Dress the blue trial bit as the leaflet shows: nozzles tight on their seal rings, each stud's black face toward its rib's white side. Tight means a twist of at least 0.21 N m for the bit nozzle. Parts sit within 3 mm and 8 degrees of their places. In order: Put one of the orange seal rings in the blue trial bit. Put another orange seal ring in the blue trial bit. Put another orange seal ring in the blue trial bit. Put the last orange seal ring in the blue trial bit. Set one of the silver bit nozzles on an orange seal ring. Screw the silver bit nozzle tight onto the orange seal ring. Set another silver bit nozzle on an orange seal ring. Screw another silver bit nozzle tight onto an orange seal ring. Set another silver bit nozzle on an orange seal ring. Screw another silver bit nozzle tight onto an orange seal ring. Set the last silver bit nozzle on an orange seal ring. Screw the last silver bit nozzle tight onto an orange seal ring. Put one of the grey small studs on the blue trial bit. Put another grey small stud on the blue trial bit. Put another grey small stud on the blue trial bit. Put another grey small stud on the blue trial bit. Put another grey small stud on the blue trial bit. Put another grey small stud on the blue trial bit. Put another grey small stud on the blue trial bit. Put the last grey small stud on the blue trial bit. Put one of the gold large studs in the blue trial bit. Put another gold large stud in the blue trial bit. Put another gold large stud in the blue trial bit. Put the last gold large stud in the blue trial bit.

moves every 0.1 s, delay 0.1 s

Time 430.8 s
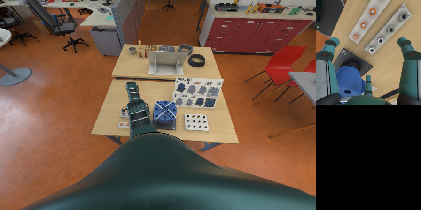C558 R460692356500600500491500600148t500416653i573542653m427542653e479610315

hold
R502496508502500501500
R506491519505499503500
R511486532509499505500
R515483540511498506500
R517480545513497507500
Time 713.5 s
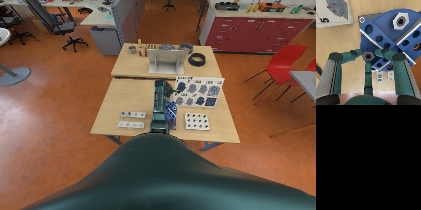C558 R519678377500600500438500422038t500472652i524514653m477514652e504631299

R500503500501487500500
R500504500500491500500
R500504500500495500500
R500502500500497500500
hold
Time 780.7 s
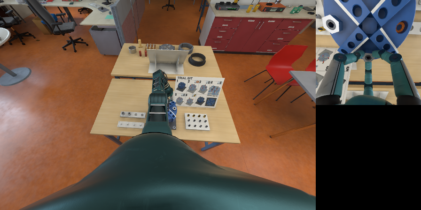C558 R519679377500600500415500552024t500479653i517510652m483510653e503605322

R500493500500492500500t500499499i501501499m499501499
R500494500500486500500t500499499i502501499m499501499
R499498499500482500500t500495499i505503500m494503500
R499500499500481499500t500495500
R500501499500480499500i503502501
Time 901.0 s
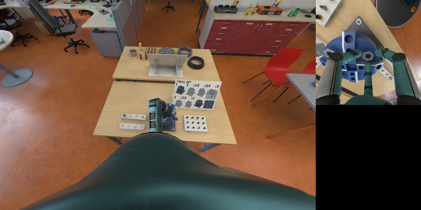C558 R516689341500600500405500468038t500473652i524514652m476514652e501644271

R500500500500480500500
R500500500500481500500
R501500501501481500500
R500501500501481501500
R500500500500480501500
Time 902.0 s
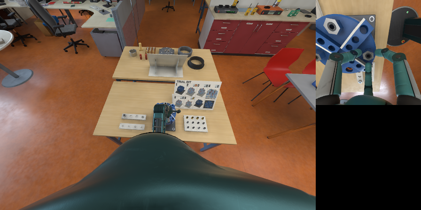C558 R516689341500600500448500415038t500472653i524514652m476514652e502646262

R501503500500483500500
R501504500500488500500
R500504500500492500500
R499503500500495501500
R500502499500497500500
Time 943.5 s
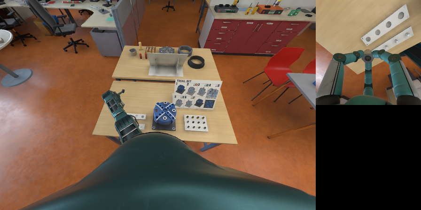C558 R421691368500600500534500406023t500479652i516509653m484509652e465620299

hold
R513495501500501500500
R527491501500503500500
R541488501500505500500
R547486502500506501500
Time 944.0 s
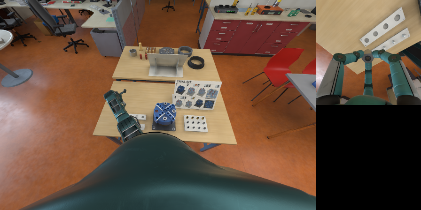C558 R428688368500600500532500405023t500479652i516509653m484509652e472626296

R552486503499507500500
R552487503499507500500
R552490502500507499500
R550493499500507499500
R550493498499507499500
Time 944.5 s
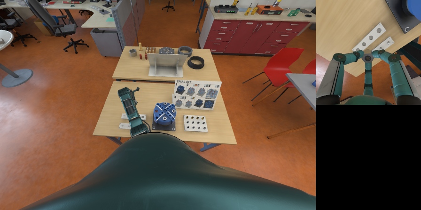C558 R454682369500600500520500402023t500479652i516509653m484509652e484634291

R550494498499507500500
R550496497500508500500
R550499494500509500500
R549501488500512499500i483489490
R548502484500514499500i483489490
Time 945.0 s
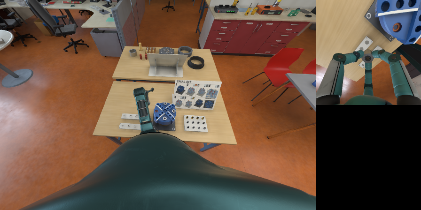C558 R477680368499600500508500400023t500479652i516509653m484509652e493637287

R543503483500514499500i483489490
R536504486500512500500i483489490
R526507492499509500500i483489490
R517509498499506499500i483489490
R509510501500503499500i483489490
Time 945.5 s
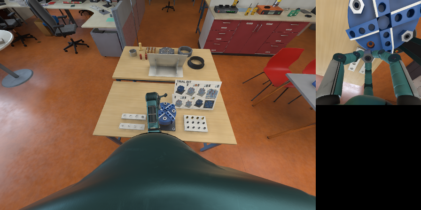C558 R498683361499600500485500401022t500479652i516509653m484509652e499641280

R504510500i483489490
R502508498i483489490
R501505499i483489490
R501502499500501500500i483489490
Ri483489490
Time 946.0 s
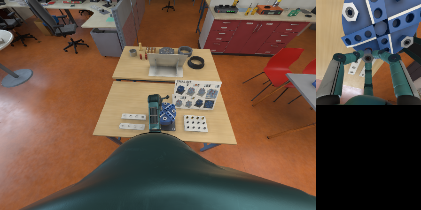C558 R500687361500600500483500401022t500479652i516509653m484509652e500641278

R500499500i483489490
Ri484489490
Ri484489490
Ri484489490
Ri484489491
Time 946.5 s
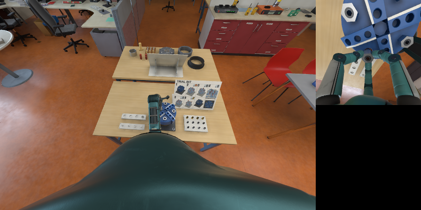C558 R500687360500600500482500402022t500479652i516509652m484509652e500641278

Ri484489491
Ri484489491
Ri484489491
Ri484489491
R500500500i484489491
R499502499i484488491
R499504498i484488491
R500505499i484488491
R500504500i484488490
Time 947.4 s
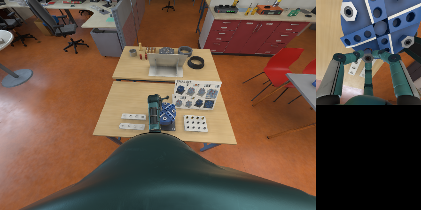C558 R500688360500600500482500402022t500479652i516509653m484509652e500642278

R501503500i484488490
R501503500i484488490
R501503500i484488491
R500502500i484488491
R500502500i484488491
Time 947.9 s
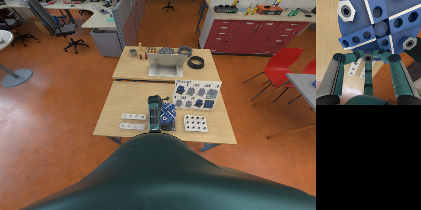C558 R500690360500600500482500402022t500479652i516509653m484509652e500642278

Ri484488491
Ri484488491
Ri484488491
Ri484488491
Ri484488491
Ri484488491
Ri484488491
Ri484488491
Ri484488491
Ri484488491
Ri484488491
Ri484488491
R500502501500501500500i484488491
R500502501500505500500i484488491
R499502500500510500500i484488491
R499502500500515500500i484488491
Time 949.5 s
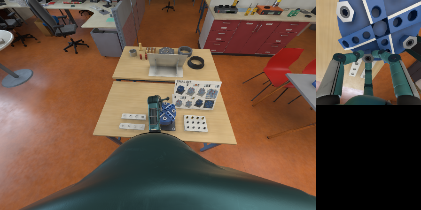C558 R500690361500600500476501403022t500479652i516509653m484509652e500642278

R499502500499519500500i484488491
R499502500499520500500i484488491
R499502500500520500500i484488491
R499502500500521500500i484488491
R499502500500521500500i484488491
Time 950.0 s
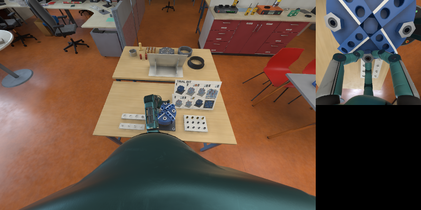C558 R500690360500600500448501414022t500479652i516509652m484509652e498641280

R499502500500521500500i484488491
R499502500500521500500i484488491
R499502501499521500500i484488491
R499502501499520500500i484488491
R499502501500520501500i484488491
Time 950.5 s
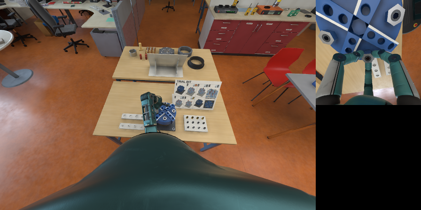C558 R500690361500600500419500441022t500479652i516509653m484509652e496638285

R499502501500520500500i484488491
R499502501500521500500i484488491
R499502501500521500500i484488491
R500502501500521500500i484488491
R500502501499520500500i484488491
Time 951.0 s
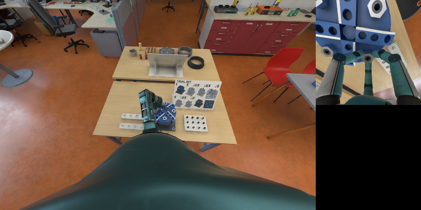C558 R500690361500600501404500473022t500479652i516509652m484509652e494636291

R500502501499521500500i484488491
R500502502500521500500i484488491
R500502501500521500500i484488491
R500502501500520500500i484488491
R500502501500520500500i484488491
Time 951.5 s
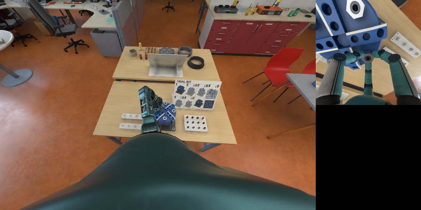C558 R500690361500600500400500508022t500479652i516509653m484509652e493631298

R500502501500520500500i484488491
R500502501500517500500i484488491
R500502501500513500500i484488491
R500502501500509501500i484488491
R501502501500506501500i484488491
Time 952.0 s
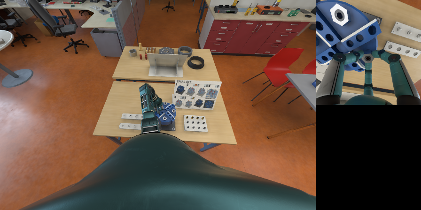C558 R500690361500600501406500533022t500479652i516509652m484509652e493628302

Ri484488491
Ri484488491
Ri484488491
Ri484488491
R500502501t500508497i490492495m510495495
R500501501t500501499i498499499m502499499
R500499501500499500500t500499500i501500500m499500500
R500497501500497500500t500499500i501501500m499501500
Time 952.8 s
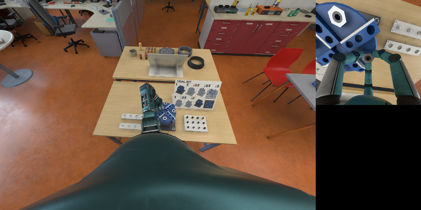C558 R500690361500600500406499535025t500477652i518510653m483510652e493628302

R500495500500493499500t500498500i501501500m498501500
R500496500500488499500t500498500i501501500m498501500
R500498499500484500500t500495500i506503499m494503500
R500499499500482500500t500496500i505503499
R500499499500481500500t500498500
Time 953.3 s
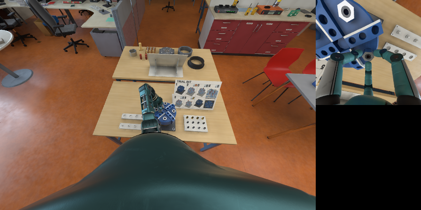C558 R500688361500600500401500514036t500472652i523513652m478513652e493631298

R500500500500480500500
R501500500500480500500
R500500500500481500500
R500500500500481500500
R500500500500481500500
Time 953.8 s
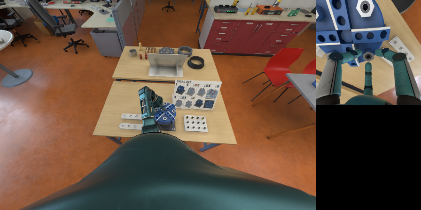C558 R500688361500600500402500479039t500472652i524514652m476514652e494634292

R501500500500481500500
R500500500500481500500
R500500499500480500500
R500500499501480500500
R500500500501481500500
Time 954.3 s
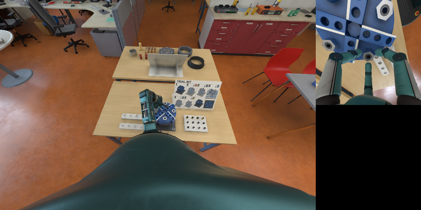C558 R500688361500600500415500447039t500472652i524514652m476514652e495638287

R501500500500481500500
R501500500500481500500
R500501500500481501500
R499501500500481501500
R499500500500480500500
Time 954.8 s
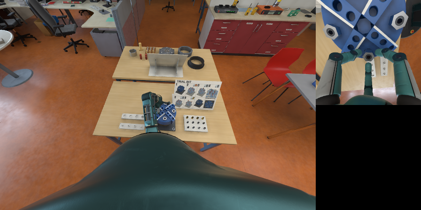C558 R500689361500600499438499422039t500472652i524514652m476514652e497640282

R500500500501480500500
R500500500501481500500
R500500499500481500500
R500500500500481500500
R500502500500482501500
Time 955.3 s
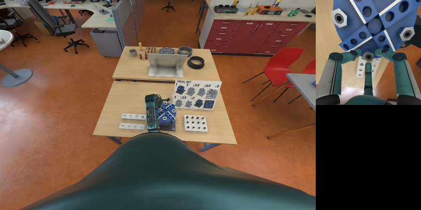C558 R500688361500600500465500406039t500472652i524514652m476514652e499641279

R500503500500486501500
R501503500500491500500
R500503499500494500500
R500503500
hold
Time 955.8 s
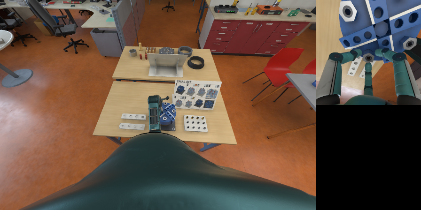C558 R500690360500600500484500401039t500472652i524514652m476514652e500642278

R500500500500500500500
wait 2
Rt500504500i497498500m503498500
Rt500505500i496498500m504498500
Rt500505500i496498500m504498500
Rt500505500i496498500m504498500
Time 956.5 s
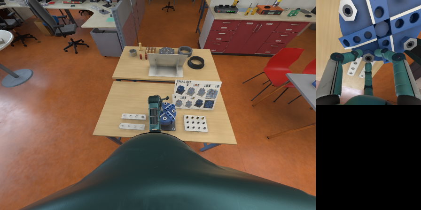C558 R500690360500600500484500401032t500476652i522512652m479512652e500642278

Rt500499500i496498500m504498500
Rt500502499i498499499m501499499
Rt500508497i492495496m508495496
Rt500513495i487492493m513492493
R500500500500501500500
R500499500500505500500t500510496
